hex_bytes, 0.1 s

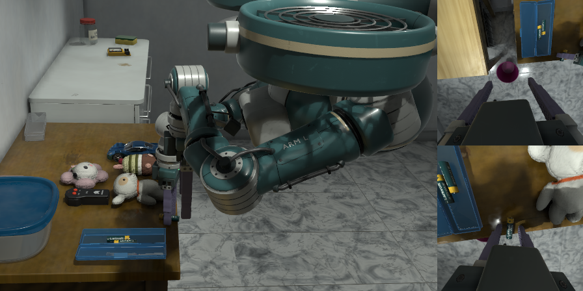R -83 673 1105, 0 100 0, 15 0 99, 36. L -38 497 874, 0 100 0, -10 0 100, 80. Camera 1408, 2 40 92, 100 -5 0

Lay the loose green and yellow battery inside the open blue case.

8008008008008008008DF800800800800800800000
